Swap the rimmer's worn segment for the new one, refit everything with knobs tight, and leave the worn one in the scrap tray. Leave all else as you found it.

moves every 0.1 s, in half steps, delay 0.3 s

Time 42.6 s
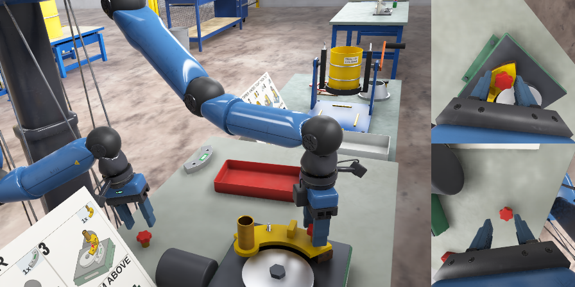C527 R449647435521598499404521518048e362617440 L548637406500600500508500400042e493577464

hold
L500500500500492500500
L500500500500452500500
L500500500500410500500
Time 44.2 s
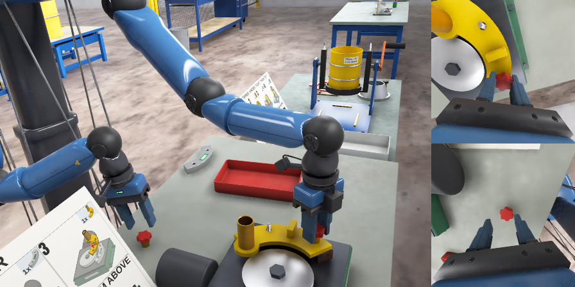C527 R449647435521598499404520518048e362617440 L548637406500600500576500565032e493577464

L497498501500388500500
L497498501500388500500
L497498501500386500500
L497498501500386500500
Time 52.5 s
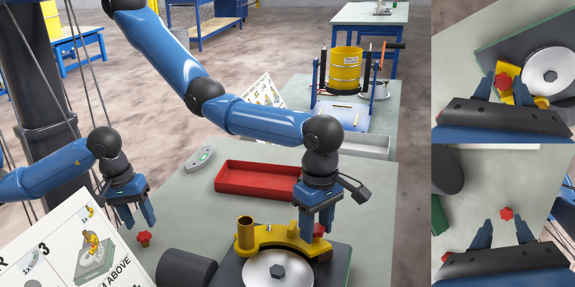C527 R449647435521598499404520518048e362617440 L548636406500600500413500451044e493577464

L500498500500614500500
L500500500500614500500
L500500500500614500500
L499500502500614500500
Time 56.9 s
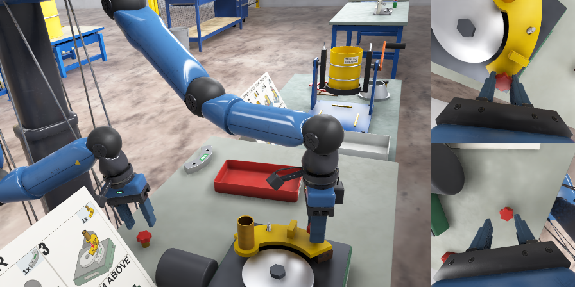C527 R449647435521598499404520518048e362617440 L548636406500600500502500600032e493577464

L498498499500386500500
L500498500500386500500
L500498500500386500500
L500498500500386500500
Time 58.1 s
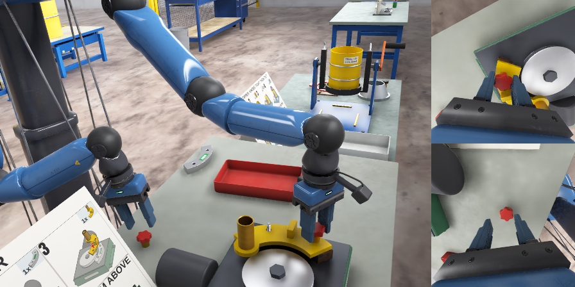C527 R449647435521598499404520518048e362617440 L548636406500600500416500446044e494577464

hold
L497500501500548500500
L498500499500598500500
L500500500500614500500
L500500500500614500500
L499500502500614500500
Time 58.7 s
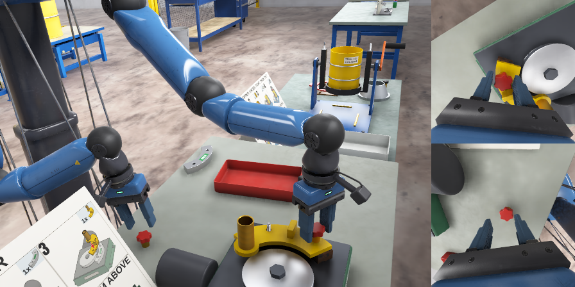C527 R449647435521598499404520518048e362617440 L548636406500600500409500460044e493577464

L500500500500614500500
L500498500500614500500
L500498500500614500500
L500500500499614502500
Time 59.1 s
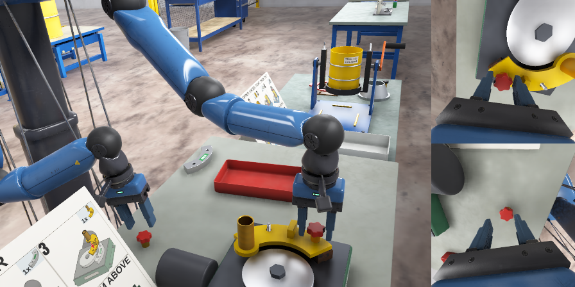C527 R449647435521598499404520518048e362617440 L548636406500600500410500544044e493577464

L500500500499614502500
L500498500500614500500
L499500502500614500500
L499500502500614500500
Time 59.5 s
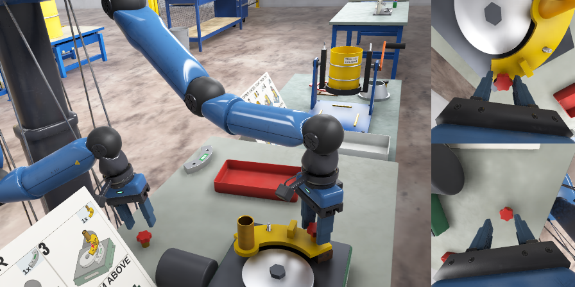C527 R449647435521598499404520518048e362617440 L548636406500600500476500597044e493577464

L500498500500614500500
L498498499500614500500
L498500499500614500500
L500500500500614500500
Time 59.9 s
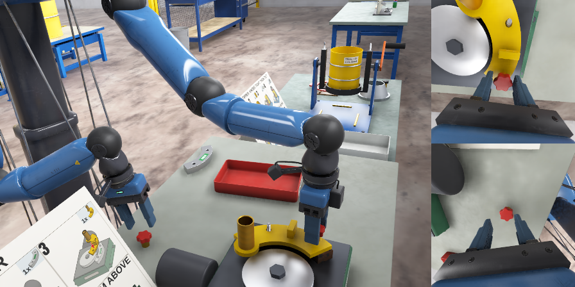C527 R449647435521598499404520518048e362617440 L548636406500600500559500581044e493577464

L500498500500614500500
L499500502500614500500
L499500502500614500500
L500500500500614500500
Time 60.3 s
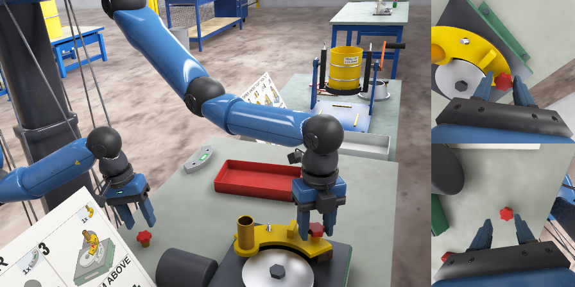C527 R449647435521598499404520518048e362617440 L548636406500600500600500507044e493577464

L500498500500614500500
L500498500500614500500
L500500500500606500478
L500500500500566500500
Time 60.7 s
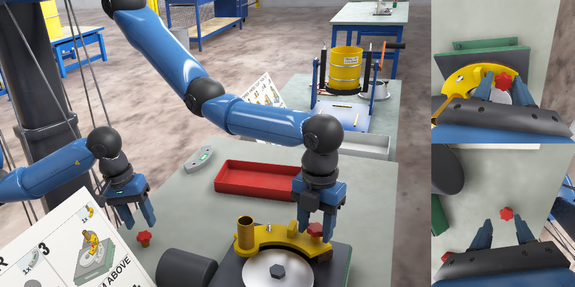C527 R449647435521598499404520518048e362617440 L548636406500600500577500436044e493577464

hold
hold
hold
hold
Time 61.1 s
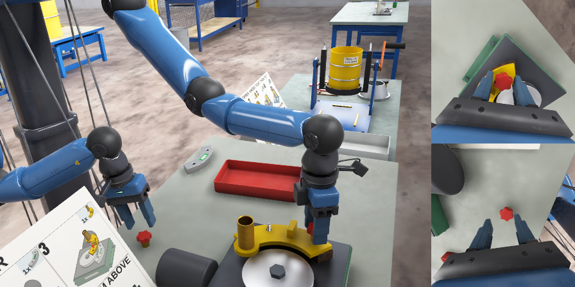C527 R449647435521598499404520518048e362617440 L548636406500600500505500400044e493577464

L500500500500492500500
L500500500500452500500
L500500500500408500500
L500500500500390500500
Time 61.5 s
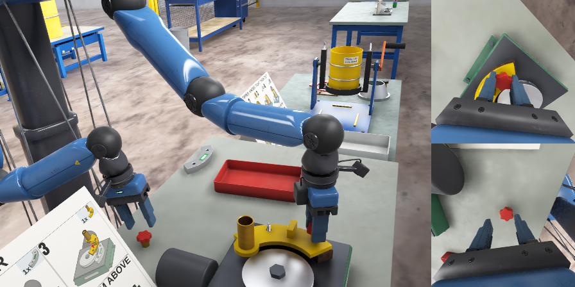C527 R449647435521598499404520518048e362617440 L548636406500600500504500400032e493577464

L500500500500386500500
L500500500500386500500
L499500502500386500500
L499500502500386500500
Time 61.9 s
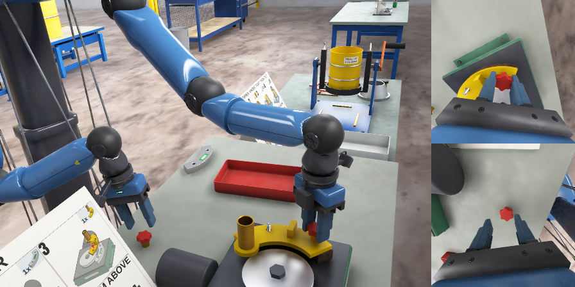C527 R449647435521598499404520518048e362617440 L548636406500600500558500418032e493577464

L499500502500386500500
L499500502500386500500
L499500502500386500500
L499500502500386500500
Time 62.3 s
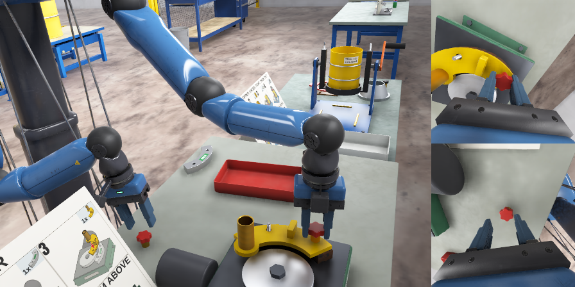C527 R449647435521598499404520518048e362617440 L548636406500600500600500492032e493577464

L497500501500386500500
L497500501500386500500
L497500501500386500500
L497500501500386500500
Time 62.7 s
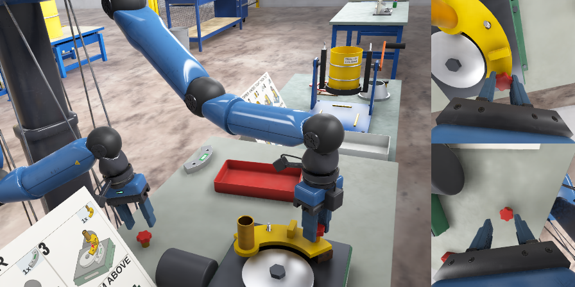C527 R449647435521598499404520518048e362617440 L548636406500600500571500571032e493577464

L497500501500386500500
L498500499500386500500
L498500499500386500500
L498500499500386500500
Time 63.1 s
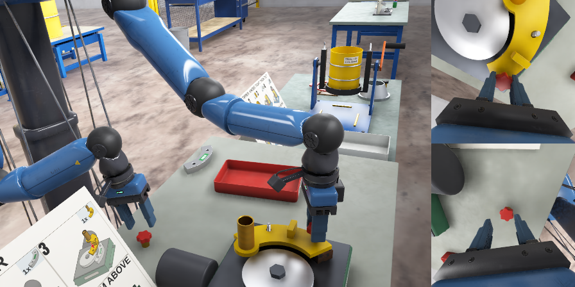C527 R449647435521598499404520518048e362617440 L548636406500600500491500600032e493577465

L498500499500386500500
L498500499500386500500
L500500500499386502500
L500500500499386502500
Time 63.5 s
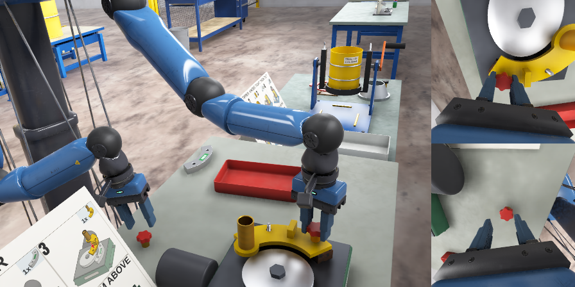C527 R449647435521598499404520518048e362617440 L548636406500600500418500557032e493577464

L500500500500392500514
L498500499500434500512
L498500499499478502500
L500498500
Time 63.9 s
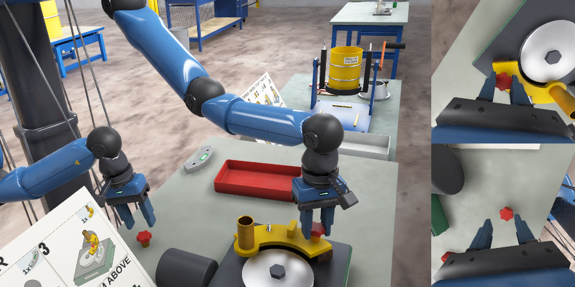C527 R449647435521598499404520518048e362617440 L548636406500600500403500474032e493577464

hold
hold
hold
hold
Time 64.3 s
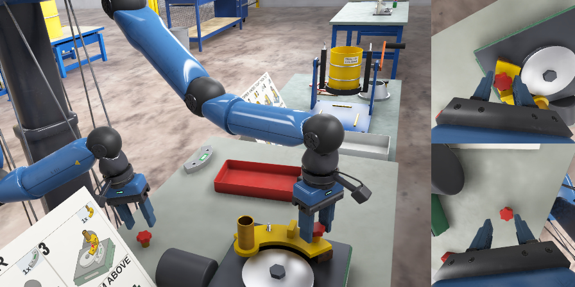C527 R449647435521598499404520518048e362617440 L548636406499600500415500447044e493577464

hold
L500500500500548500500
L500500500500596500500
L500500500500612500500
L500500500500614500500
L500498500498614499500
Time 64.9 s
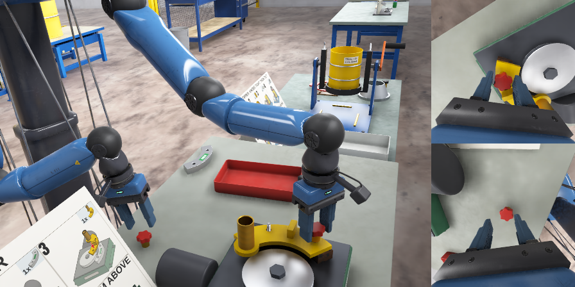C527 R449647435521598499404520518048e362617440 L548636406499600500408499460044e494577464

L499498502498614499500
L499500502500614500500
L500500500500614500500
L500498500500614500500
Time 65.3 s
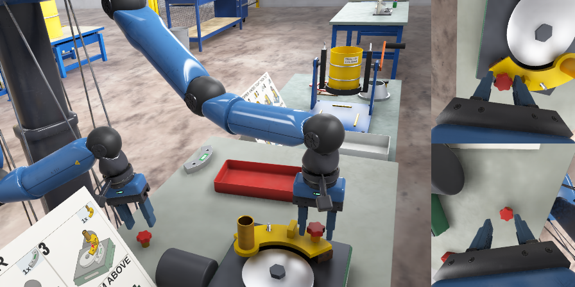C527 R449647435521598499404520518048e362617440 L548636406500600500406500534044e493577464

L498500499500614500500
L500500500500614500500
L500498500500614500500
L500498500500614500500
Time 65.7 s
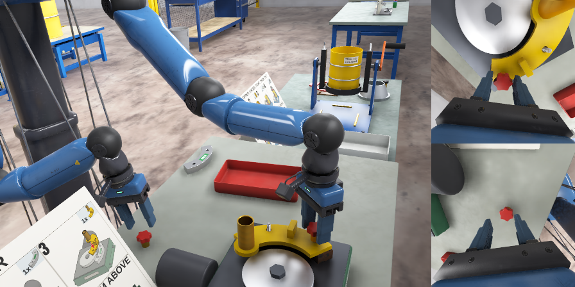C527 R449647435521598499404520518048e362617440 L548636406500600500476500597044e493577464

L500500500500614500500
L499500502500614500500
L499500502500614500500
L500500500500614500500
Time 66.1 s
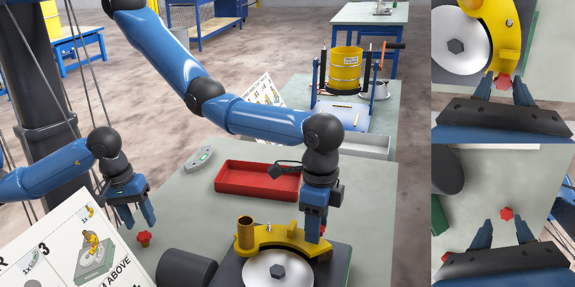C527 R449647435521598499404520518048e362617440 L548636406500600500559500581044e493577464

L500498500500614500500
L498498499500614500500
L498500499500614500500
L500500500500614500500
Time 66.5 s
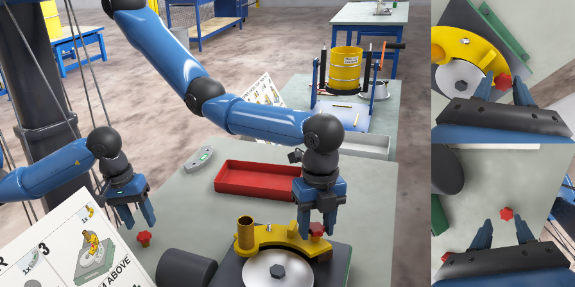C527 R449647435521598499404520518048e362617440 L548636406500600500600500507044e494577464

L500500500498614499500
L499500502498614499500
L499500502500606500478
L500498500500566500500
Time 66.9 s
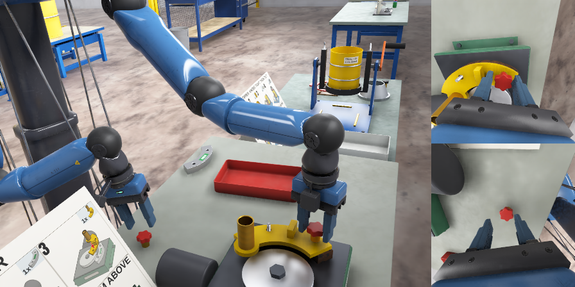C527 R449647435521598499404520518048e362617440 L548636406500600500570501428044e494576464

L501498498500522500500
L500500500
hold
hold
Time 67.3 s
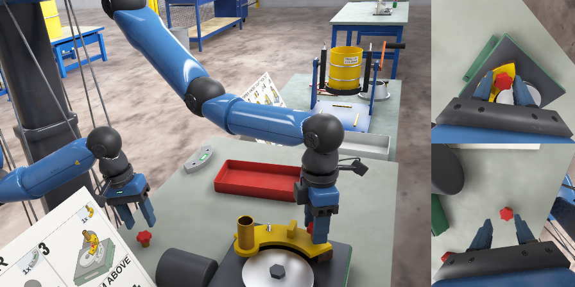C527 R449647435521598499404520518048e362617440 L548636406500600500505500400044e493577464

L500500500500494500500
L500500500500456500500
L500500500500414500500
L500500500500396500500
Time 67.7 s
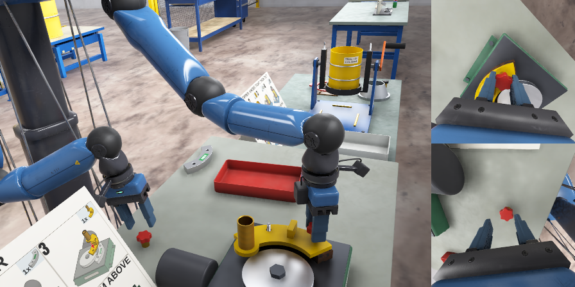C527 R449647435521598499404520518048e362617440 L548636406500600500504500400032e494577464

L500500500500394500500
L500500500500394500500
L500500500500394500500
L499500502500394500500
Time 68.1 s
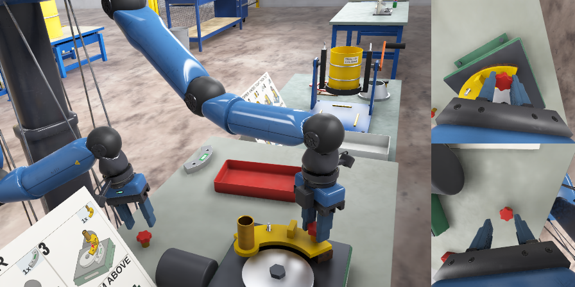C527 R449647435521598499404520518048e362617440 L548636406500600500555500416032e493577464

L499500502500392500500
L499500502502392501500
L499500502502394501500
L500500500500394500500
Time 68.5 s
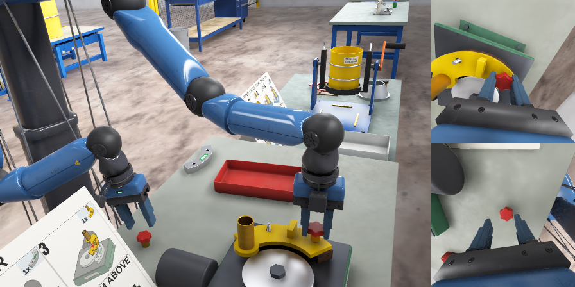C527 R449647435521598499404520518048e362617440 L548636406500600500596500472032e493577464

L500498500500394500500
L499498502500394500500
L499498502500392500500
L497498501500392500500
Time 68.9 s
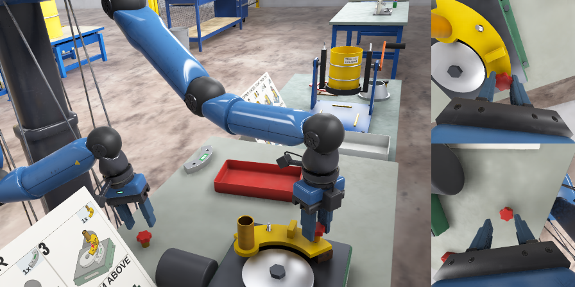C527 R449647435521598499404520518048e362617440 L548636406500600500581500559032e493577464

L497498501500394500500
L498498499502394501500
L498498499502394501500
L498498499500394500500
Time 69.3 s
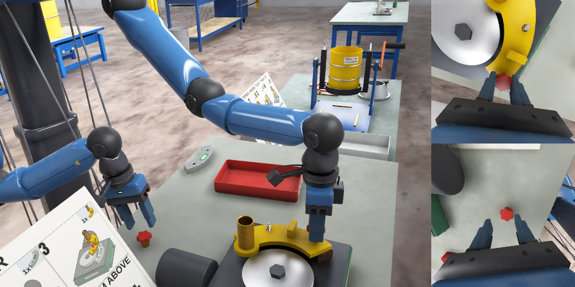C527 R449647435520598499404520518048e362617440 L548635406500600500512500599032e493577465

L499498502500394500500
L499498502500394500500
L500498500500400500500
L498492499500438500500
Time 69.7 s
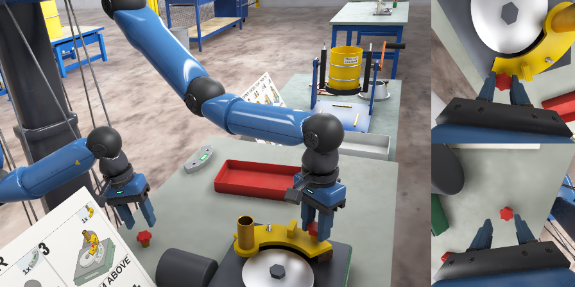C527 R449647435521598499404520518048e362617440 L548635406500600500436500577032e493577464

L500486500500478500500
L500490500
hold
hold
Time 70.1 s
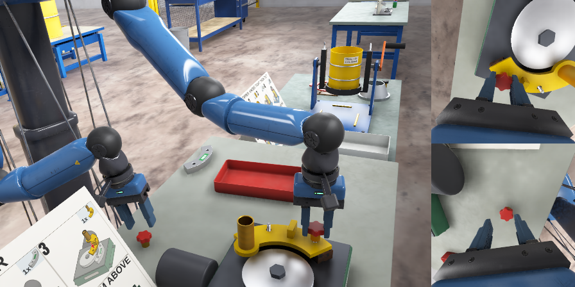C527 R449647435521598499404520518048e362617440 L548635406500600500402500521032e493577464

R512488496499496497510 L505488504498500499500
R527474491496492494500 L516478508495500496500
R549454484493486489500 L548488525488500487500
R567436481490480486500 L574508543483500478500
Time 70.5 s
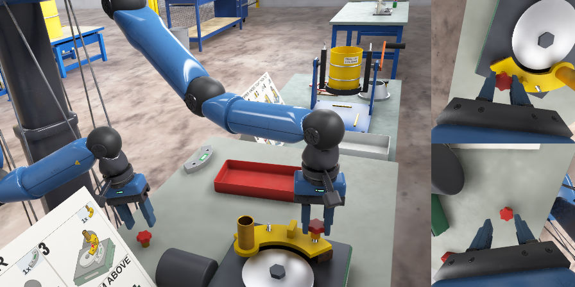C527 R449647435521598499404520518048e362617440 L548634406500600500402500519032e493577464

R579428477486476486500 L571532566486500482500
R584428476486476486500 L553546580
R585434474485474490500 L536554586501500498500
R587440473484470492500 L522558590506500502500
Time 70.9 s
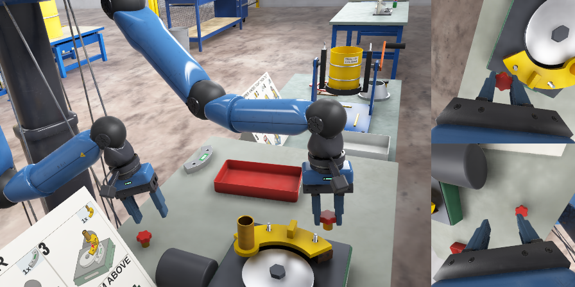C527 R459637432528596497404529506058e372617440 L557632411509599492402511518032e494582470

R592446473482468495500 L503562589509500510500
R594454474481466499500 L487564585513500516500
R597462475480464503500 L483556568513500516500
R600470474480462507500 L484546547510500512500
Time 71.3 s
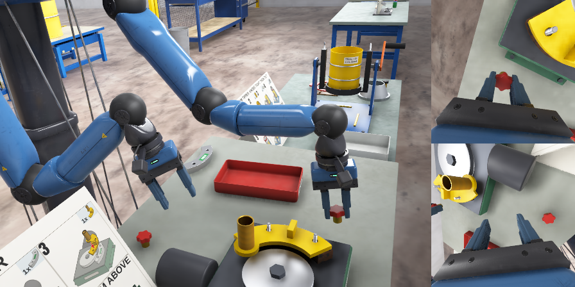C527 R479623427537593493408535483058e392614438 L566643430512599491403513519032e494590482

R602480474479460509500 L491534524506500507500
R602492474477458509500 L495526507501500503516
R600512478476454508500 L498514499
R597530481476454506500
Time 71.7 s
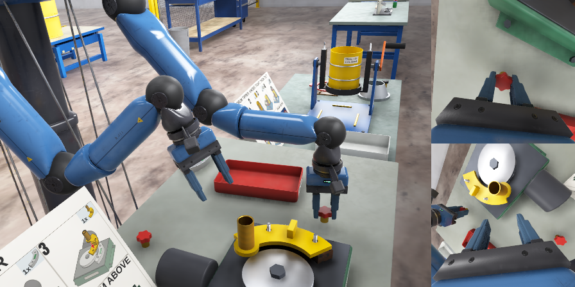C527 R500614421537592490416528453058e413605435 L563656445501600499402501519032e495593487

R587550486477456504500
R575562488478458502500
R552554494485468501500
R529538498489482500500
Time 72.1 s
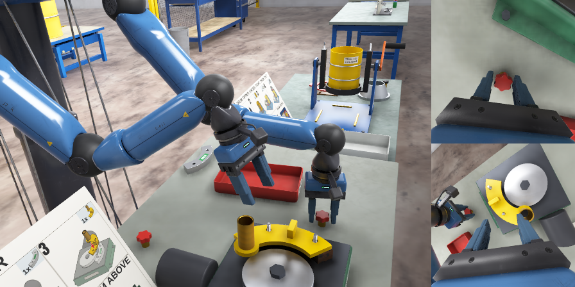C527 R520615416534593486433514427058e430593433 L563660446500600500402500519043e495592487

R511520500494492498500
R502506501
hold
R500502500500500500500
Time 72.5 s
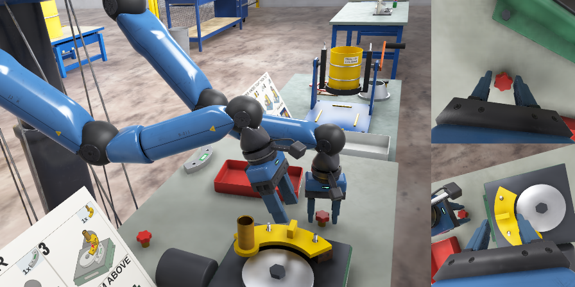C527 R535627413536592482455500410058e436587433 L563660446500600500402500519048e495592487

R500502500
R500502500 L500498500
R503510499 L500484500
R508520497 L500468500501500498500
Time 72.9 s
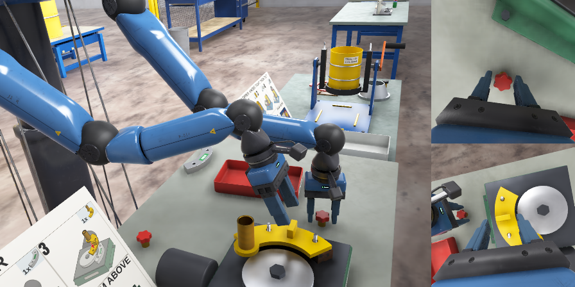C527 R535628414537591482457500410058e435587433 L563660446500600500402500519048e495592487

R510530495 L500456500495500490500
R510538495 L500452500488500481500
R505536498 L497460501485500477500
R500526500 L497470501486500480500
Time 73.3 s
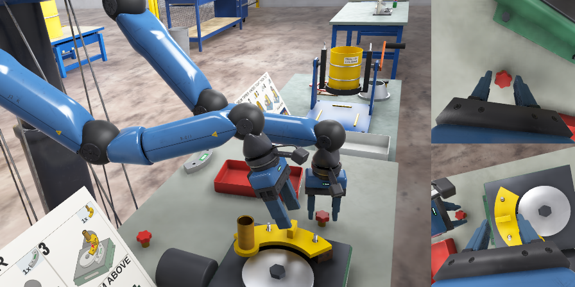C527 R536631413536591482457500410058e436587432 L563656446501600500402501519048e495593487

R499514502 L500484500492500488500
hold
L501500498
R500500500500498500460
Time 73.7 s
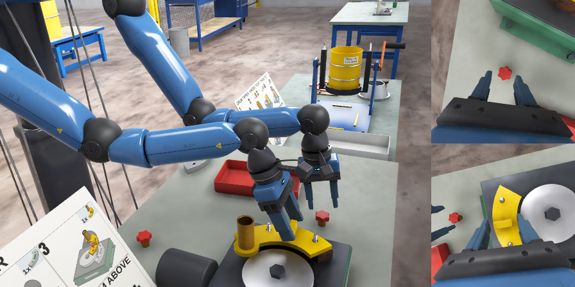C527 R538638412537591482457500410058e437586432 L563647446516598490403517518048e486601493

R498498499500498500460
R498498499500500500460
R500498500500500500460
R500500500500500500462
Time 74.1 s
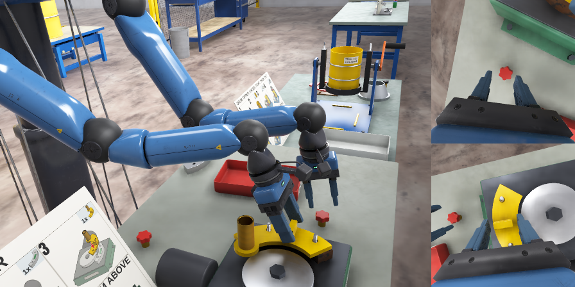C527 R538639413537591482457500410058e437586432 L563647445517598489403519518048e485601493

hold
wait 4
R500482500
R499466502
R493450502
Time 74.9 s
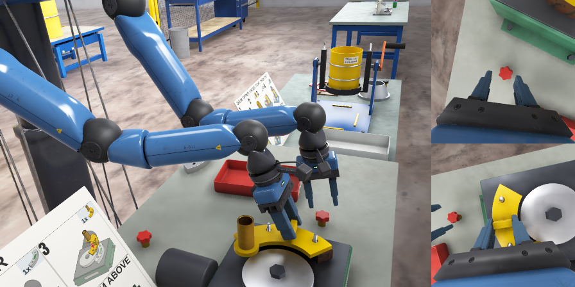C527 R538639412537591482457500410038e437586432 L563647445517598489403519518048e485601493

R479444505 L496496500501504498506
R446454512 L488488491504518495500
R414468519 L478480479507536492500
R396482520 L463470462511562489500
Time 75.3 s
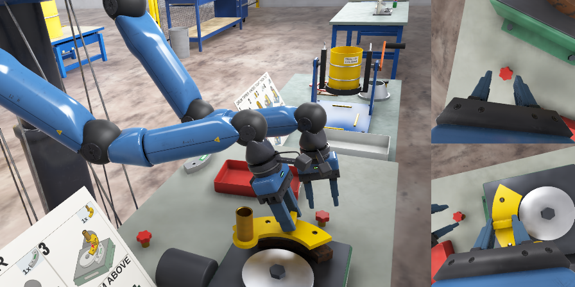C527 R537632413537591483457500410038e436586432 L563647445517598489404519518048e485601493

R390484520 L453464450515582484500
R389488522 L449464444518590481500
R391488523 L449468444520592482500
R391490523 L450472445520594482500
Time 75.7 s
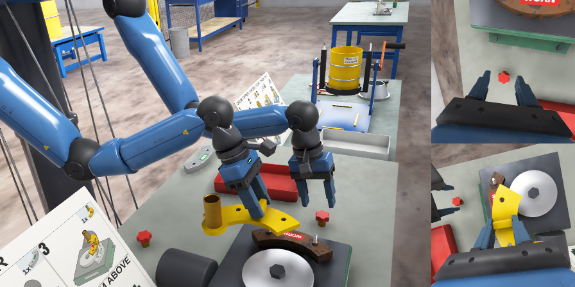C527 R518626416537591483457500410038e424598434 L557642439520597489418523553054e483602491

R391492523 L450476445522592483500
R391492523 L449482444524592481500
R398494521 L450484445522588481500
R422496515 L459490455519572484500
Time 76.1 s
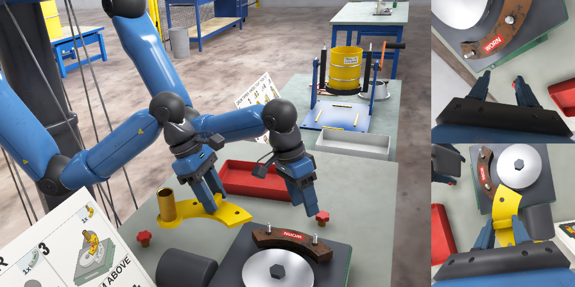C527 R494624421537591483457500410038e406609437 L546636426526596487477519595054e477604487

R450496509 L472494468515552489500
R476498506 L487498484508526495500
L497500497503508499500
hold
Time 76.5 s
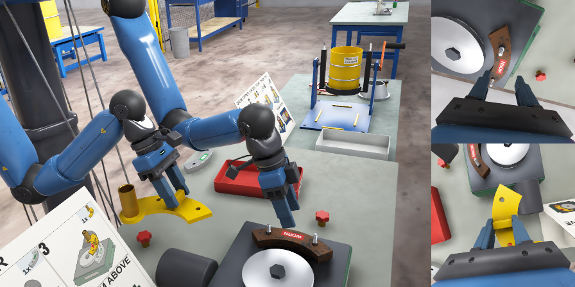C527 R475622425537591483457500410038e389615439 L536633415530594486537503593054e472604483

hold
hold
hold
R496496500
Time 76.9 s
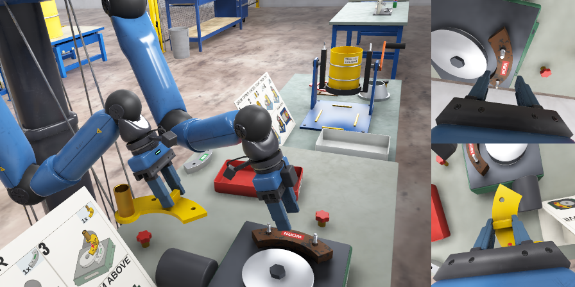C527 R473623425537591483457500410038e386615439 L536633414530594486544500590054e471604482

L497498501
hold
R499496502499500502500
hold
